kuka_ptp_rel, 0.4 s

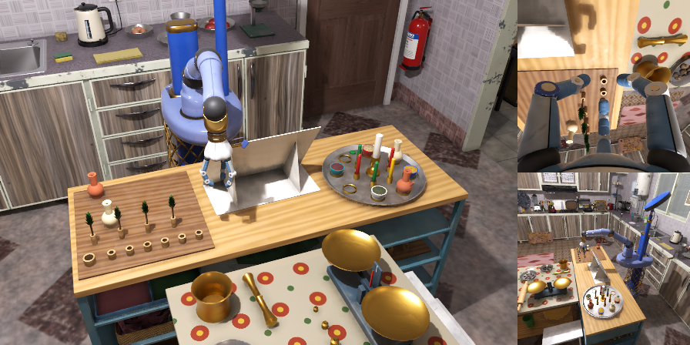R joints -1 51 -16 49 14 73 17, 699 -69 211, 14 -1 -99, 87 -48 13, 46, tips 0 -31 146, 26 15 147, -27 15 147. Torso joints 591. Base. Camera 1942 -368 1176, -76 26 -59, 33 95 0

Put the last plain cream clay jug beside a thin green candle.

PTP_REL {A1 1.31, A2 -1.02, A3 0.21, A4 2.03, A5 0.01, A6 -0.97, A7 -2.16}
GRIP(45.9)
